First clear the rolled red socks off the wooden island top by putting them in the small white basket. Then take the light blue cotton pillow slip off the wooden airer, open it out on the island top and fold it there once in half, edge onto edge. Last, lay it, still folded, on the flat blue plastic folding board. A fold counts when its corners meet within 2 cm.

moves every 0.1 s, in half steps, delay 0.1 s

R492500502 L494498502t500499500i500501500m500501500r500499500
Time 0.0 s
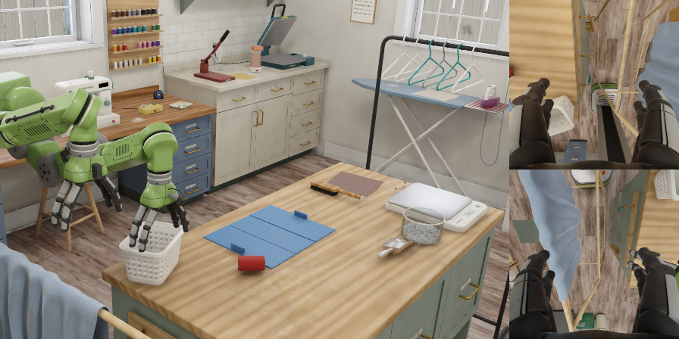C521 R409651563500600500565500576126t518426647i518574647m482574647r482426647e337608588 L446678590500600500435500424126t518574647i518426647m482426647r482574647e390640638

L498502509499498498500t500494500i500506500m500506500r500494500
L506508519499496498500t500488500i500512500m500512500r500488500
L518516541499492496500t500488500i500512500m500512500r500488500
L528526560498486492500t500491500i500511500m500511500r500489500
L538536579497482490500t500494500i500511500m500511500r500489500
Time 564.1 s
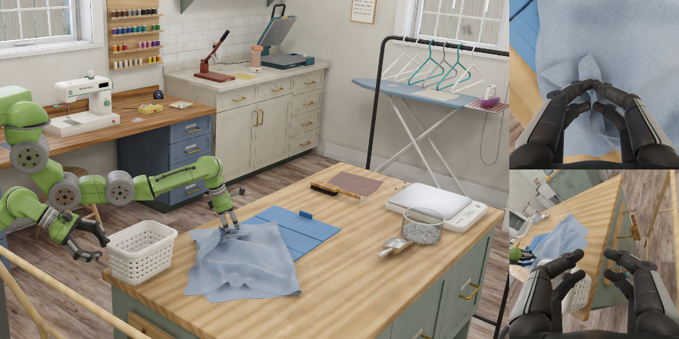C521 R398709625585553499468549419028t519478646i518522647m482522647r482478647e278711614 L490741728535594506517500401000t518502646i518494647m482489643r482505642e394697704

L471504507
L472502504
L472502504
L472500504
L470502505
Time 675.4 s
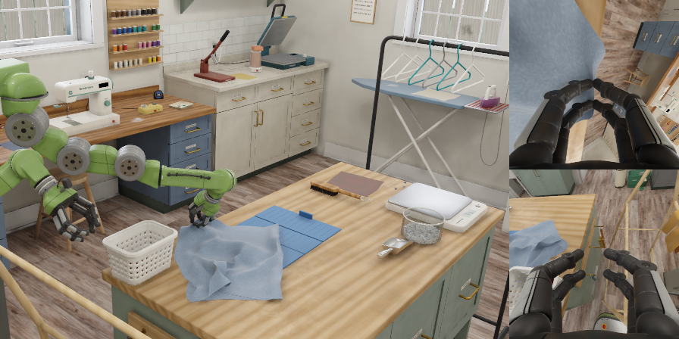C521 R393690615571564471453514413028t519478646i518522647m482522647r482478647e283686616 L459738736463580547430443544000t520504647i518491647m482493647r482503647e407670697

R496498499 L501494496492500494500e495492506
L507490494482498489500
L509488495477498484500
L509492495474498483500
L509490495473498481500
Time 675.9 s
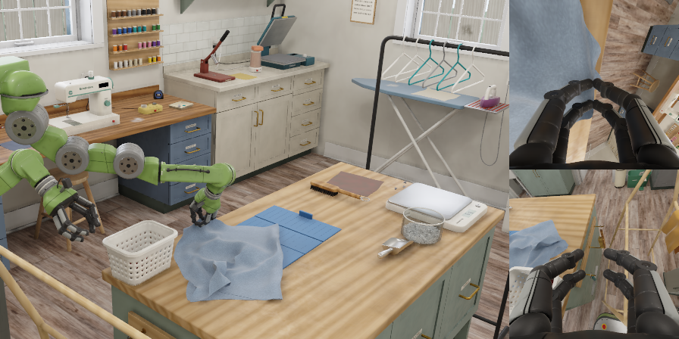C521 R393690615571564471453514413028t519478646i518522647m482522647r482478647e282685616 L461737735470588536426455549000t520504647i518491647m482493647r482503647e404670700

L511490495473496481500
L510492493474498483500
L511490495474498483500
L511490495473498481500
L511490495473496481500m500544464
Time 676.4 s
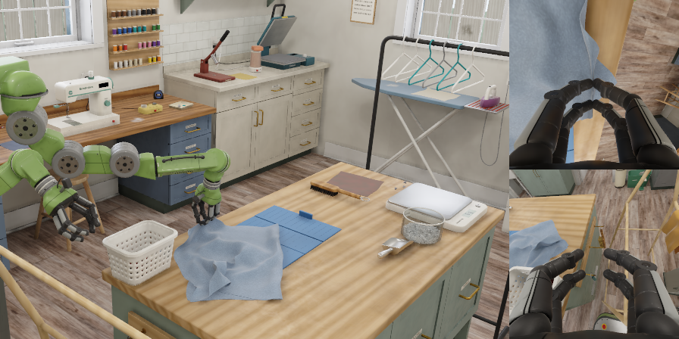C521 R393690615571564471453514413028t519478646i518522647m482522647r482478647e282685616 L465735733484598514419479555000t520504647i518491647m482493646r482503647e399670705

L511492495473496481500
L511492495473498481500m500544465
L511492495474498483500
L510492493474498483500
L511492495474496483500
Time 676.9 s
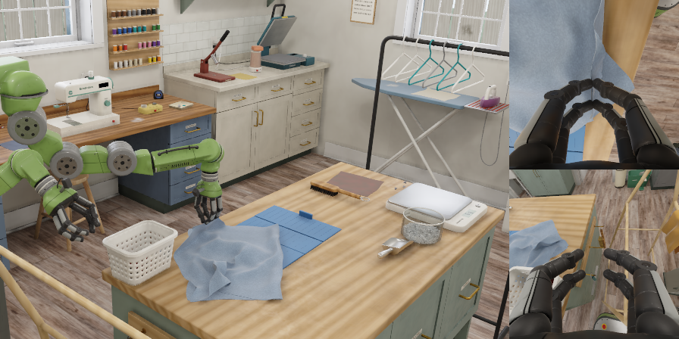C521 R393690615572564471453514413028t519478646i518522647m482522647r482478647e282685616 L470734730500600491417505555000t520504647i518491647m482494646r482504648e396671711

L509494495477498484500
L503494497484498488500
hold
hold
Lr500453459
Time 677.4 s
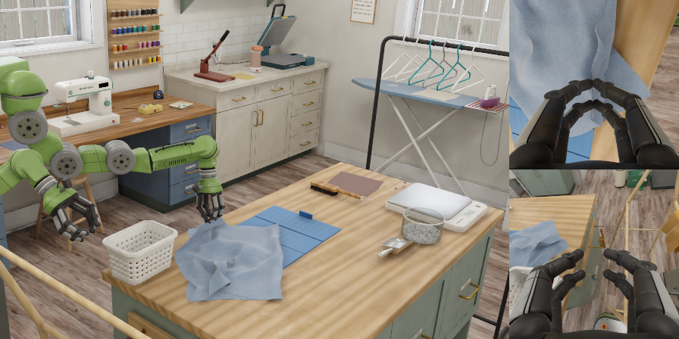C521 R393689615572564471453514413028t519478646i518522647m482522647r482478647e282685616 L472733729510597477417521552000t520504647i518491647m482494646r482504648e394672714

hold
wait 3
L505502496501498498500
L512508492501498496500
L516512489501496496500
L517512489501496496500
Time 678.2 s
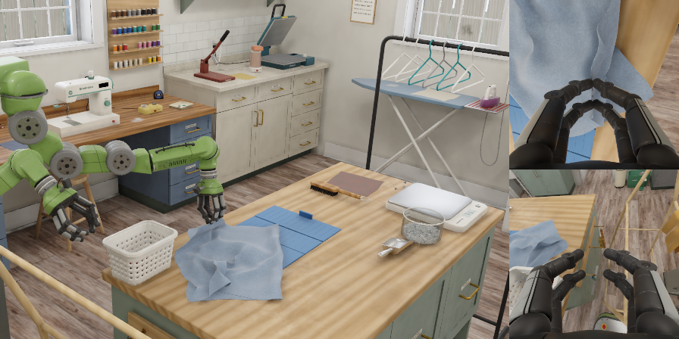C521 R393689615572564471453514413028t519478646i518522647m482522647r482478647e282685616 L474734728511597477417522551000t520504647i518491647m482494646r482504648e395673713

L517512489501496496500
L517510489500496494500
L514512490
L512516490
L510518493
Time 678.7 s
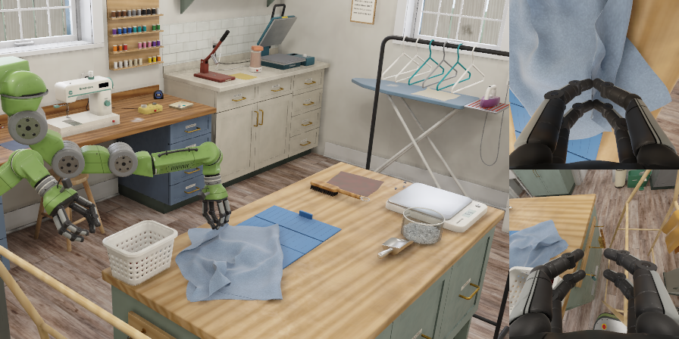C521 R393690615572564471453514413028t519478646i518522647m482522647r482478647e282685616 L479738726515596478416524549000t520504647i518491647m482494646r482504648e397673712

L510520493
L510520493
L510520493
L510518493501498498500
L508514493
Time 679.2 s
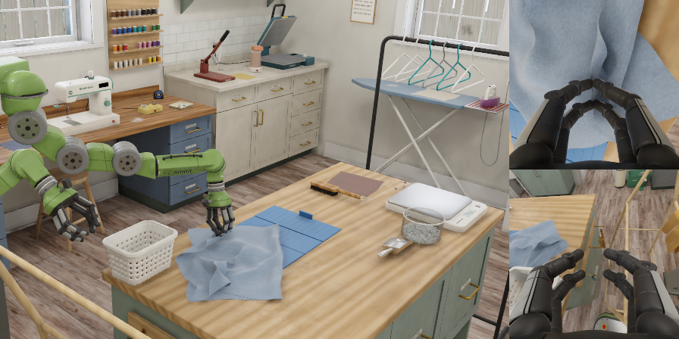C521 R393690615572564471453514413028t519478646i518522647m482522647r482478647e282685616 L482744724515596478416524549000t520504647i518491647m482494646r482504648e401672712

L501508496
L498500499500500500500
L496498499
hold
hold
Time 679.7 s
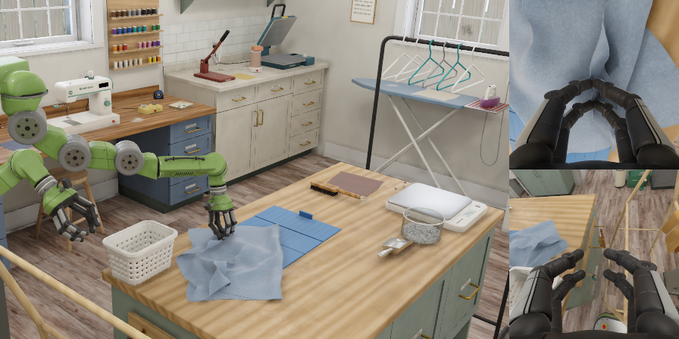C521 R393690615572564471453514413028t519478646i518522647m482522647r482478647e282685616 L483746723515597479416524549000t520504647i518491647m482494646r482504648e402671711

Lt499471480i500542468m500539471r500458465
Lt499491492i500520487m500517489r500481486
Lt499517499i500490498m500487499r500514497
Lt499525500i500478499m500475501r500526498
Lt499527501i500474500m500472502r500527498
Lt500515501i500482502m500480502r500520501
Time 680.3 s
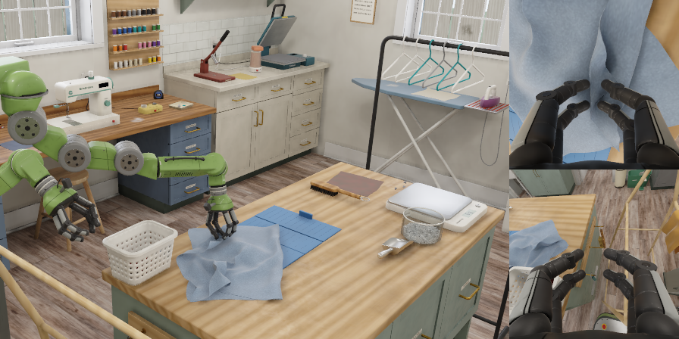C521 R393690615572564471453514413028t519478646i518522647m482522647r482478647e282685616 L484746723515597479416524548036t519527646i518475646m482476646r482524646e402672711

Lt500504501i500494501m500493501r500507501
Lt500499500
Lt500498500i500501500m500502500
Lr500499500
Lr500499500
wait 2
L494482502
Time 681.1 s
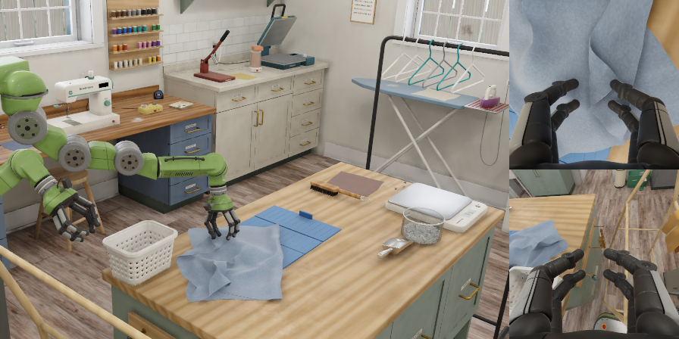C521 R393690615572564471453514413028t519478646i518522647m482522647r482478647e282685616 L484746723515597479416524548045t519530647i518469647m482469647r482531647e402672712

L492468502
L492460502
L490462503
L490460503
L490462503
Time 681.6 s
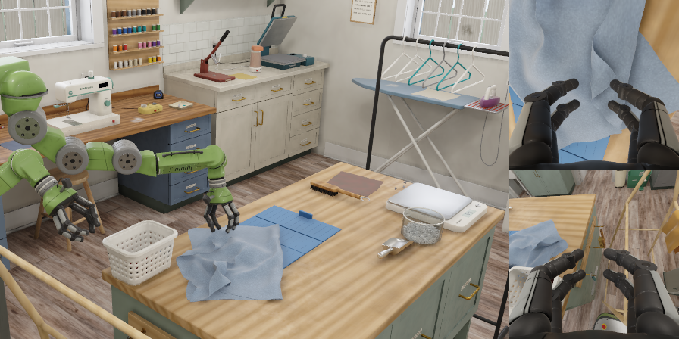C521 R393690615572564471453514413028t519478646i518522647m482522647r482478647e282685616 L482737724515597479416524548045t519530647i518469647m482469647r482531647e400670711

L493460504
L492466502e497492503
L494476502e499496502
Le501498502
hold
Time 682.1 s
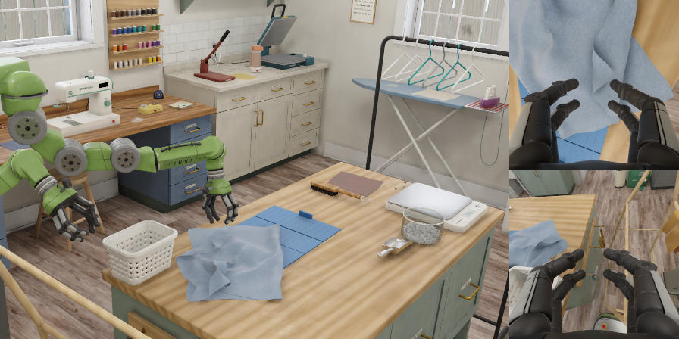C521 R393690615572564471453514413028t519478646i518522647m482522647r482478647e282685616 L482731725515597479416524548045t519530647i518469647m482469647r482531647e399669712

hold
L494502493502488501500
L491506490504476505500
L489510484507468508500
L491510484507464508500
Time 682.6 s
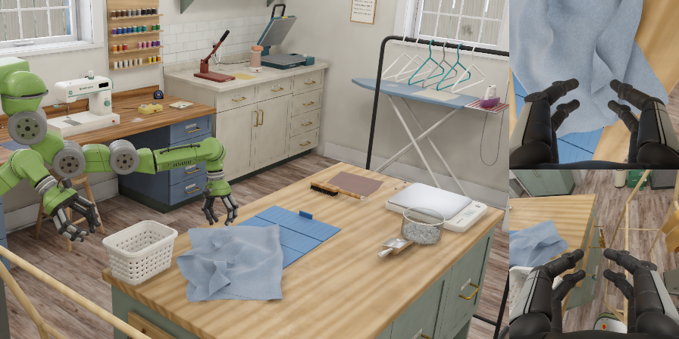C521 R393689615572564471453514413028t519478646i518522647m482522647r482478647e282685616 L481732723515598483409520537045t519530647i518469647m482469647r482531647e398671709

L491512484507462508500
L489512484507462508500
L489510484507462508500
L489512484507462508500
L489512484507462508500
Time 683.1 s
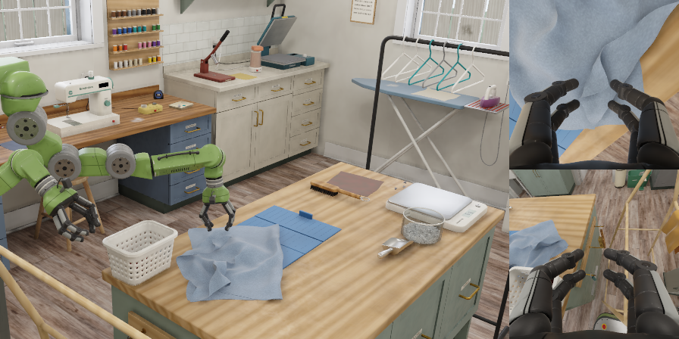C521 R393690615571564471453514413028t519478646i518522647m482522647r482478647e282685616 L479736720511599494401511505045t519530647i518469647m482469647r482531647e397672704

L489512484507464508500
L492512486507468508500
L493514490506474507500
L494516493503484503500
L495518497
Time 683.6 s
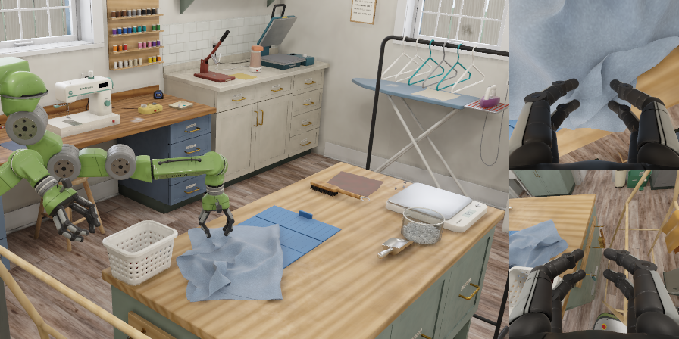C521 R393690615572564471453514413028t519478646i518522647m482522647r482478647e282685616 L477740717505600501402505480045t519530647i518469647m482469647r482531647e398671701

L496520499
L496522499
L496522501
L496520501
L498518501
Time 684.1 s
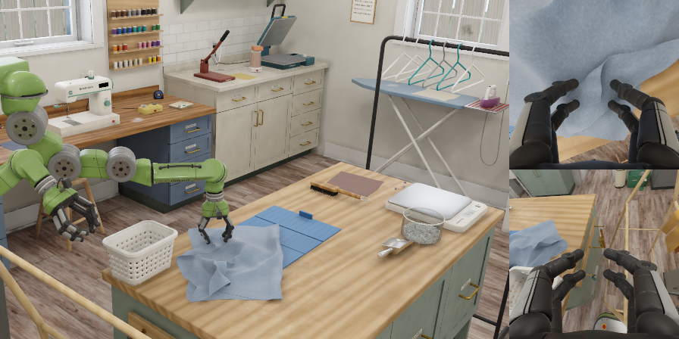C521 R393690615572564471453514413028t519478646i518522647m482522647r482478647e282685616 L477746717505600501402505479045t519530647i518469647m482469647r482531647e399674701

L498516499
L498508499
hold
hold
hold
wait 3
